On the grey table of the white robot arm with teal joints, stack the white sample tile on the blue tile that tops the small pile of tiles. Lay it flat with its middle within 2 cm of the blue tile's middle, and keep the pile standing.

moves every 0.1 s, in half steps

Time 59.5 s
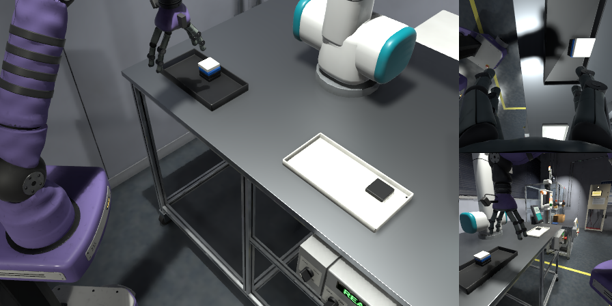C546 R460674513500600500575500566126t518426646i518574647m482574647r482426647e417590445

hold
hold
hold
hold
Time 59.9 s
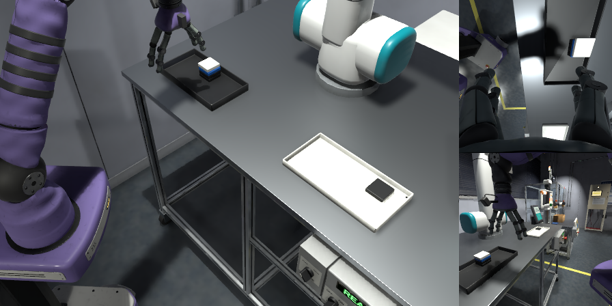C546 R460674513500600500575500566126t518426646i518574647m482574647r482426647e417590445

done
